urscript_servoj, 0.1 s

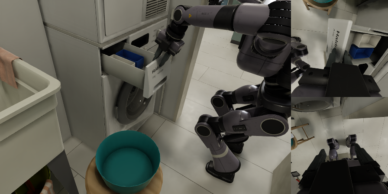R joints 105 7 -70 94 -72 109 -87, 342 0 938, 0 0 -100, 0 -100 0, 94. L joints 6 118 -9 117 106 -58 114, 396 434 838, 34 0 -94, 94 0 34, 24. Torso joints 178. Camera 80 1076 1218, 38 -68 -63, -83 -55 8
servoj([1.8405, 0.1263, -1.2293, 1.6430, -1.2585, 1.9111, -1.5237]) # right
rq_move(0) # right
servoj([0.1075, 2.0556, -0.1572, 2.0495, 1.8473, -1.0044, 1.9896]) # left
rq_move(190) # left
set_torso([0.178])

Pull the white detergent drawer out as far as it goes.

servoj([1.8411, 0.1251, -1.2295, 1.6418, -1.2586, 1.9115, -1.5236]) # right
servoj([0.1588, 2.0556, -0.2069, 2.0724, 1.8417, -0.9992, 1.9888]) # left
rq_move(200) # left
